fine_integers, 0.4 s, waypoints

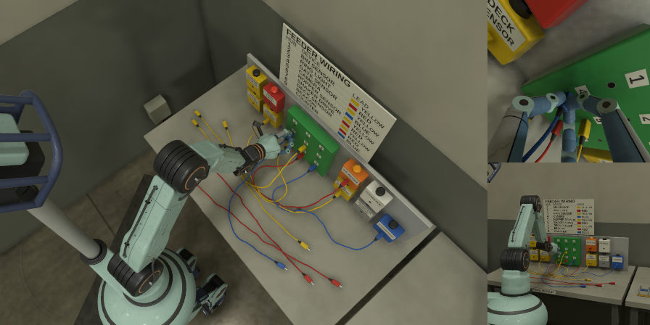R 651 -62 134, 89 -20 -40, 1 -89 46, 5, tips 0 -14 145, 4 2 140, -12 8 144. Base. Camera 96 -373 1343, 28 28 -92, 63 -78 -5
65050,-6185,13409,23152,3551,14276,522,0,-1354,14474,355,186,14048,-1203,770,14450,0,0,0

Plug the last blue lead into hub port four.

64907,-6037,13408,23140,3557,14297,294,0,-1430,14470,457,212,14085,-1292,825,14472,-16,6,2
